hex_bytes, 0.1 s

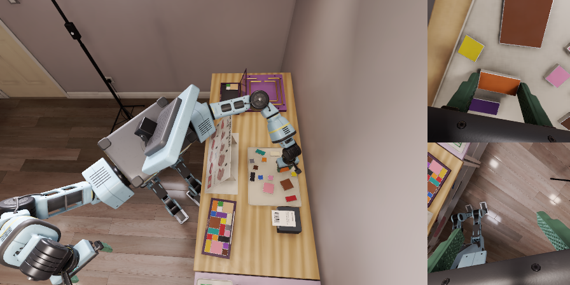R -437 781 42, 0 100 0, -73 0 -69, 110. L 318 1275 557, 0 100 0, -98 0 -22, 58. Base. Camera 1310, -6 86 51, 100 7 0

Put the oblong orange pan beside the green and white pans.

8008008008008008000007177FE78A8028027D6835800800800
